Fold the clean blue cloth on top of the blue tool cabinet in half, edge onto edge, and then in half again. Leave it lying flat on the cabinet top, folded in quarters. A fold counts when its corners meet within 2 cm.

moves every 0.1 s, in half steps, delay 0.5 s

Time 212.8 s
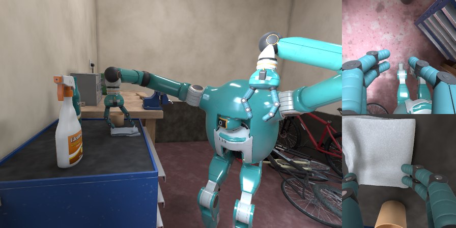C512 R439558474503600501408504461076t500418643i512512647m488512646e463506544 L575527404489598483417500556030t500524645i512477647m488477647e651490392

R560462531
R560462531502502501500
R560462531
R560462531500502500500
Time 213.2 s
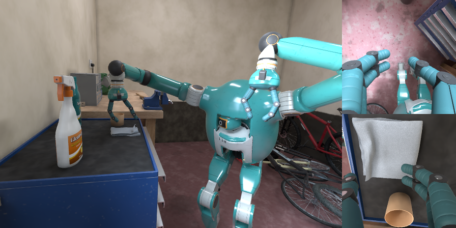C512 R447549478503600501408503462076t500418643i512512647m488512646e465504549 L575527404489598483417500556030t500524645i512477647m488477647e651490392

R559462530
R554464530500502500500e510502522
R542472523
R528482515500500500500
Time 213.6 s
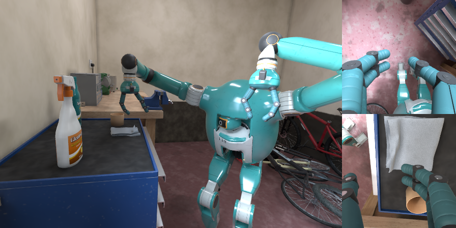C512 R460541485501600501407501463076t500418643i512512647m488512646e469501556 L575527404489598483417500556030t500524645i512477647m488477647e651490392

R516492508
hold
hold
hold
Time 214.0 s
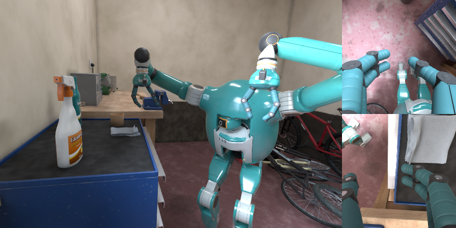C512 R472534491500600500407500464076t500418643i512512647m488512646e471501561 L576527404489598483417500556030t500524645i512477647m488477647e651490392

Rt500502500
Rt500512505
Rt500524509
Rt500524507
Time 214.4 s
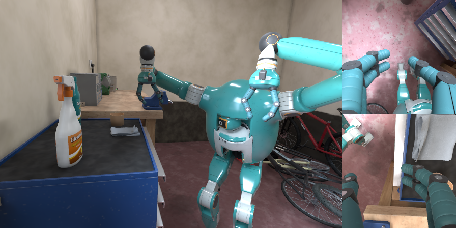C512 R474533492500600500407500464076t500418643i512512647m488512646e472501562 L575527404489598483417500556030t500524645i512477647m488477647e651490392

Rt500523505
Rt500517502
Rt500515500
Rt500512499
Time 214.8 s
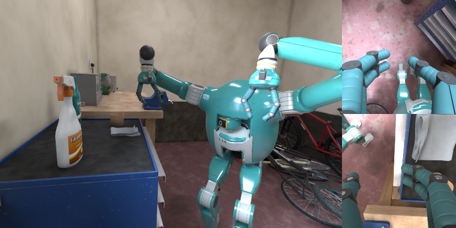C512 R474533492500600500407501464060t500434649i512512647m488512646e472501562 L575527404489598483417500556030t500524645i512477647m488477647e651490392

Rt500510498
Rt500510498
Rt500510497
Rt500510497
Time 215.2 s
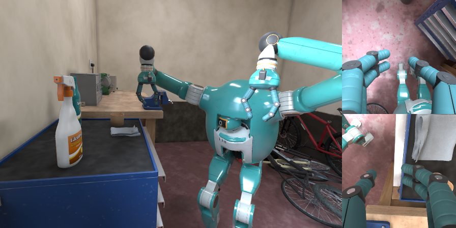C512 R474533492500600500407501464039t500455652i512512647m488512646e472501562 L575527404489598483417500556030t500524645i512477647m488477647e651490392

R497502501500502500500t500509496
R487510499499506502500
R473522495499510502500
R457538490500514504500
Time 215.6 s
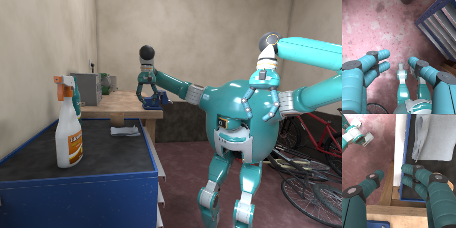C512 R474533492500600500407501464026t500468650i512512647m488512646e472501562 L575527404489598483417500556030t500524645i512477647m488477647e651490392

R443548487500518504500
R437554488500522504500
R437554488499522506500
R442554488499520506500
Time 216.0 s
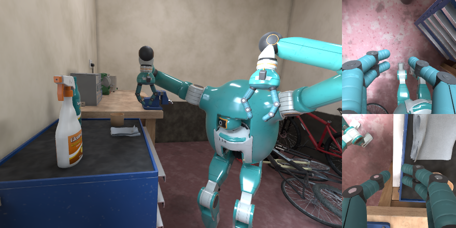C512 R471535492500600500405500468017t500477646i512512647m488512646e472501562 L576527404489598483417500556030t500524645i512477647m488477647e651490392

R450550491497516505500
R468548495498512503500
R487542499
R500538500
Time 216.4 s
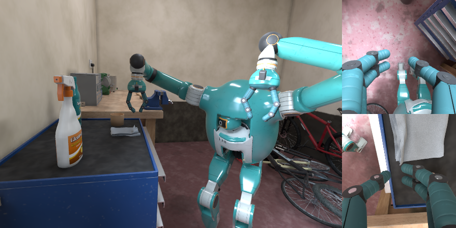C512 R458546489497600500402497483017t500477646i512512647m488512646e472501561 L575527404489598483417500556030t500524645i512477647m488477647e651490392

R504534500499500502500
R511524502
R515512502
R517506503
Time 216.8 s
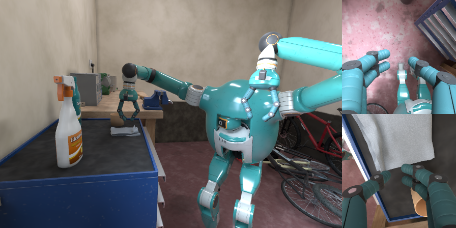C512 R450557488495600500401495491017t500477646i512512647m488512646e471502560 L575527404489598483417500556030t500524645i512477647m488477647e651490392

R517506503
R515506502
R514504504
R508502502
